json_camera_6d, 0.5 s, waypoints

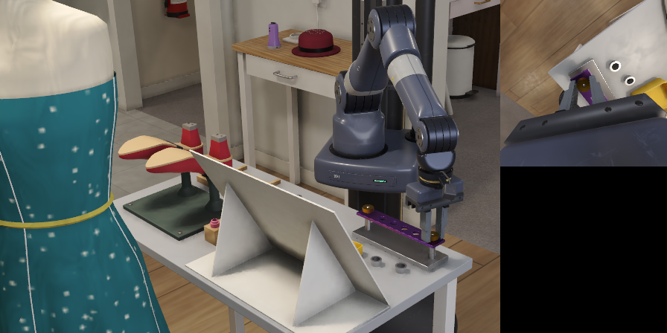R 384 142 1609, 6 92 40, -92 21 -34, 24. Camera 1663, -6 -92 -40
{"arm": {"position": [0.384, 0.142, 1.609], "rotation": [0.392, 0.345, -0.853, -0.918, 0.208, -0.338], "gripper": 0.024}}

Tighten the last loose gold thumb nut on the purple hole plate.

{"arm": {"position": [0.383, 0.141, 1.610], "rotation": [0.394, 0.347, -0.851, -0.918, 0.205, -0.340], "gripper": 0.039}}
